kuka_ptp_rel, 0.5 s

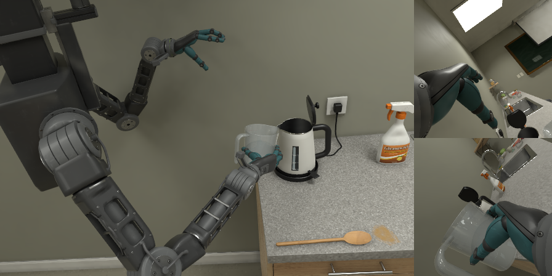R joints 13 37 -34 101 -128 12 -102, 586 -96 218, 28 95 -13, 94 -30 -16, 96, tips 13 -9 124, 20 110 122, 3 109 125, -14 106 122. L joints 25 22 -11 136 30 -58 11, 531 108 522, 71 -41 -57, -49 29 -82, 96, tips 15 12 123, 21 -106 124, 4 -106 125, -13 -107 122. Torso joints 560. Base. Camera 151 -905 890, 25 80 -55, 92 -37 -13

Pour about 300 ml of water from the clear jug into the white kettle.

R: PTP_REL {A1 4.43, A2 -11.10, A3 6.82, A4 3.80, A5 -10.69, A6 27.72, A7 15.83}
R: GRIP(88.3)
R: SET_ring({ring_x 1.3, ring_y -1.7, ring_z 0.8})
L: PTP_REL {A1 -0.06, A2 0.09, A3 0.10, A4 0.08, A5 0.12, A6 -0.06, A7 -0.02}
